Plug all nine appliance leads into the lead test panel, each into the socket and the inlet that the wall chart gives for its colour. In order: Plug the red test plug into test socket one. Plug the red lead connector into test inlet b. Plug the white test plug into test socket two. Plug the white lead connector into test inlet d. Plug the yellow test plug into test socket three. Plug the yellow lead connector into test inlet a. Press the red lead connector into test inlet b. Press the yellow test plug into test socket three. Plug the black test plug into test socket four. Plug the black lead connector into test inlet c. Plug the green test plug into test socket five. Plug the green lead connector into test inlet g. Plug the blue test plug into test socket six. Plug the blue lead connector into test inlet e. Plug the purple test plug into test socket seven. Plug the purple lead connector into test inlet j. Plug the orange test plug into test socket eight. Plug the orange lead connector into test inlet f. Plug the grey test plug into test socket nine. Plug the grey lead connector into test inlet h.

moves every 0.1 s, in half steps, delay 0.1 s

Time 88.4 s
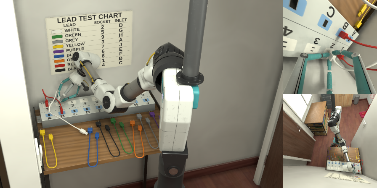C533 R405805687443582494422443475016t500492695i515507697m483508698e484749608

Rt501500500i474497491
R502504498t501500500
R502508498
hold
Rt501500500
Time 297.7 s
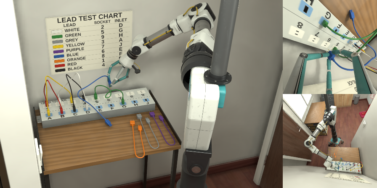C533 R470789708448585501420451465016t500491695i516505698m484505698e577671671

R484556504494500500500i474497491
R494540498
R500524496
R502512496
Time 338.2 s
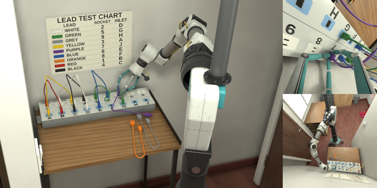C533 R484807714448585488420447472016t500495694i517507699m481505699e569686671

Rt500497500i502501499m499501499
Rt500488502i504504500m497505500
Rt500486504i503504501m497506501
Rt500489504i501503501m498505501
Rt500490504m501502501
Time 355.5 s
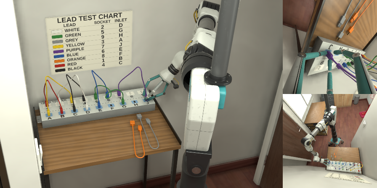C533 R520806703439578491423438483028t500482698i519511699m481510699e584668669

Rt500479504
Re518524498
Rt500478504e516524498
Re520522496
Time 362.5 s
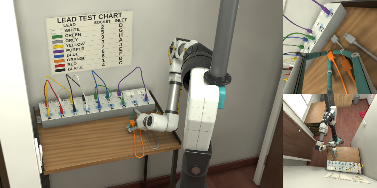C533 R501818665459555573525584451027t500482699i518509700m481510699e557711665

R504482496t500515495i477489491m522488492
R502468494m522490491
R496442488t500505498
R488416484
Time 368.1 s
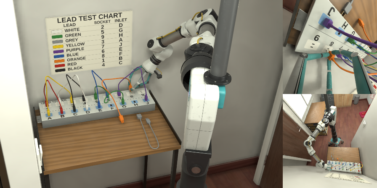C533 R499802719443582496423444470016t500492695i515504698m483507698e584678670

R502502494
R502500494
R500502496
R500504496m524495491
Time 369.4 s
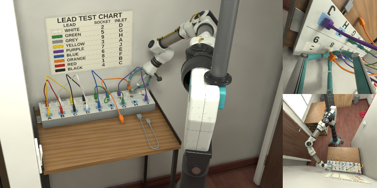C533 R499804719440580496424442471017t500493695i515507698m483510698e582680670

R504488494t500500499
R502492492t500501499i475494490m525492491
R502496490t500502499i475496491m524493492
hold
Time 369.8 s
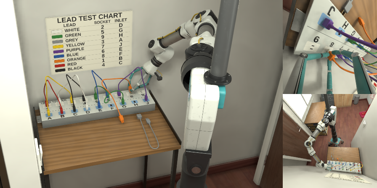C533 R499803719441581496423442471016t500491695i515505697m483508698e583679670

hold
R500496494m524493491
hold
R500496494
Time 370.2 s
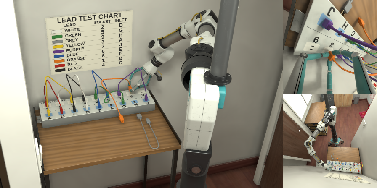C533 R499803718441581497423442471016t500492695i515505697m483508698e583679670

hold
hold
hold
R500496494
hold
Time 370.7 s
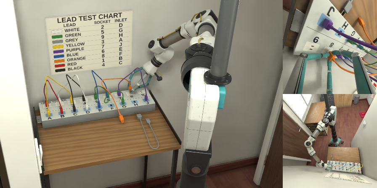C533 R499803718441581497423442471016t500492695i515505697m483508698e583679670

R498498494
R498500494
R498502494
R500506494
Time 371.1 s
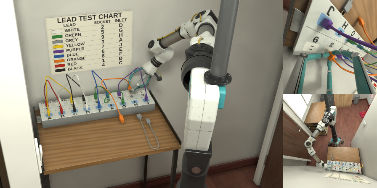C533 R498804718441580497423442471016t500492695i515505697m482508698e583679670

R500508494m525492491
hold
R502506494t500500501i477494492
Rm524490491
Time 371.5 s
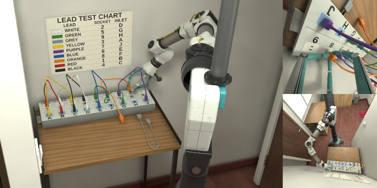C533 R498804718441580497424442471016t500493695i514507697m482510698e582680670

Ri477493491
Rm525490491
Rm526490490
R500500494m526490491
R500492494i477492491m525490491
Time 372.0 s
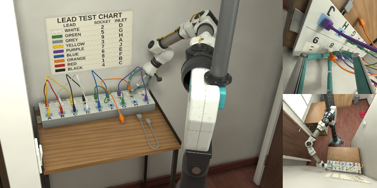C533 R498804718440580497424442471017t500492695i514507697m482510698e582680670

R502490494496502500500
R504492496494502504500t500501499m526490490
R506492498492504510500i477495492m525491491
R506494498490504512500t500503499m525492491
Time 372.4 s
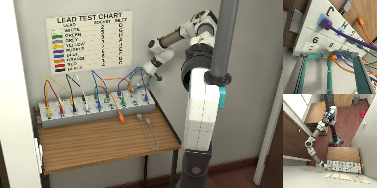C533 R499804718440580495424441473017t500491696i515505697m482508698e582680670

R504496498492504512500e504534496
R502496496
R500496494
hold
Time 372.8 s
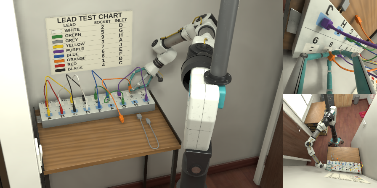C533 R499804719435576493427435477017t500491696i515505697m482508698e584683669

hold
hold
R502492492
hold
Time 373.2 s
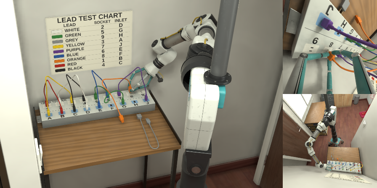C533 R499804719435576493427435477016t500491696i515505697m482508698e584684669

hold
Re496508500
R502494492
hold
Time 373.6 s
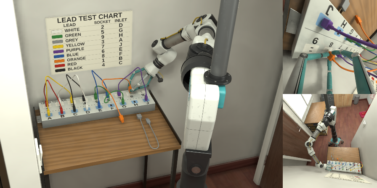C533 R499804719435576493427435477016t500491696i515505697m482508698e584684669

R504496494m524492491e494510500
R504498494e494512500
R504500494
R504500492t499503499i477495492
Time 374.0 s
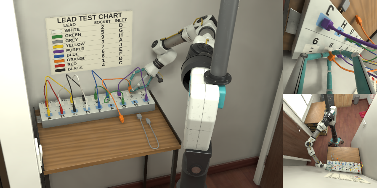C533 R499805719435576493427435477016t500491696i515505697m482508698e585685669

R504500492t499503499e480502504
hold
Rt499502499
Rt499502499
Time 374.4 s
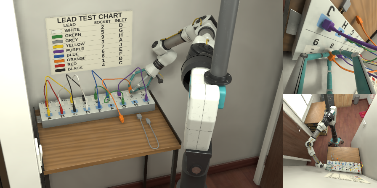C533 R499805719435576493427435477016t500491695i515505697m482508698e584685669

Rt499502499
hold
Rt499503499
R502494492502500492500t499509497i470491488m531487487
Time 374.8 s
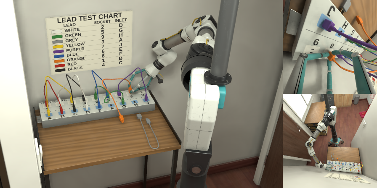C533 R499806719435576493427435477016t500491695i515505697m482508698e583685669

R500496492508500482500t499510496i468490487m533486486
R498498492509500478500t499509496i468490486
R498502492t499508497m534487485
R500508494t499507498i467489486
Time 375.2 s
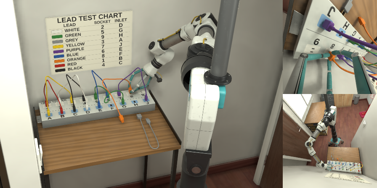C533 R499806719441581496422442475014t500494694i515505697m483508698e583683670

R504512494t499506498
R504516494t499506498
R502518494t499505498
R502520494t499505498m535486485
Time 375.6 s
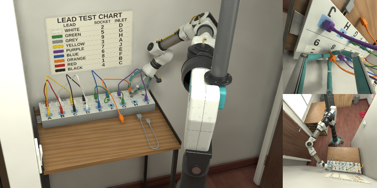C533 R499807718442581497422443474014t500495694i515506697m483508697e581682670

R502518494t499505498i468489486
R502518494t500508496i471486487m530484487
hold
R500508494t500506498
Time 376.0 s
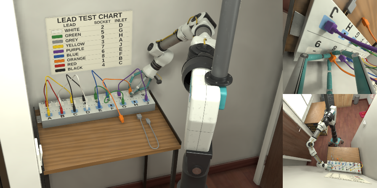C533 R499809719442581497422443474012t500498691i514506697m482507697e578683670

R500494492
R498486494
R498482494i471486488
R500482494t500507498i471487488m530488488
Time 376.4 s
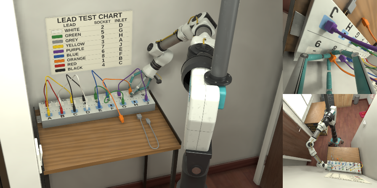C533 R499809719443582496421444474012t500497692i515505697m483505697e579683670

hold
R500488494t500509496i471490488m529490488
R500490494
R500492494
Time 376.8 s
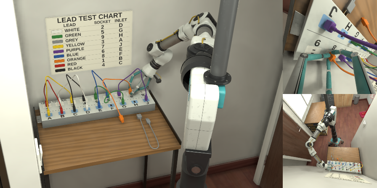C533 R499808719443582496421444474012t500496693i515503697m483504698e581682670

hold
hold
R502492492502500500500
hold
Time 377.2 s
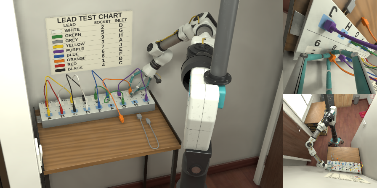C533 R499808719443582497421444475012t500496692i515503697m483504698e581682670

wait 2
Rt500507497i477493491m522492491
Rt500502499i492497498m508497498
Rt500499500i501500500m499500500
Rt500499500i501501500m499501500
Rt500498500i501501500m499501500
Ri501501500m499501500
Rt500496501i503502500m498502500
R502492494
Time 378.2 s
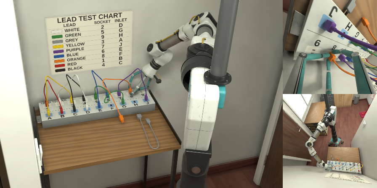C533 R499808719443582497421444474018t500493692i518504698m480505698e581682670

Rt500496502i502502500m499502500
Rt500491504i501504501m500503501
Rt500489504i501505501m500504500
R504490492t500488504m499503500
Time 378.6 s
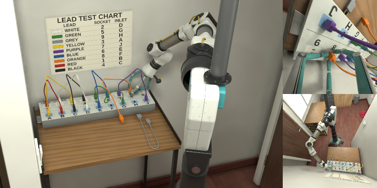C533 R499808719443582497421444474025t500488695i520509698m479509699e581682670

R508488492t500487504
R512480492t500486504
R516472492t500487504
R524458493t500489503
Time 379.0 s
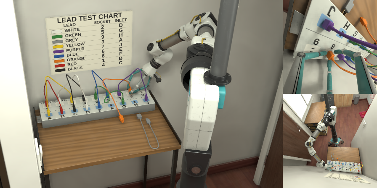C533 R499806718443582497421444474033t500479698i521511699m478511699e583682670

R532442495t500493502
R550414501498504500500t500501500m500501501
R568392502496506498500t500504499i501501501
R580376504492514496500t500504499
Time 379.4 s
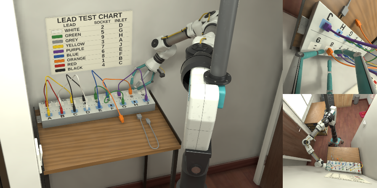C533 R505797719443582497421444475038t500472700i521511699m478512699e592678668

R584374500486520494500m500501500
R580378488478532491500
R573388472472540487500
R559416445467546477500
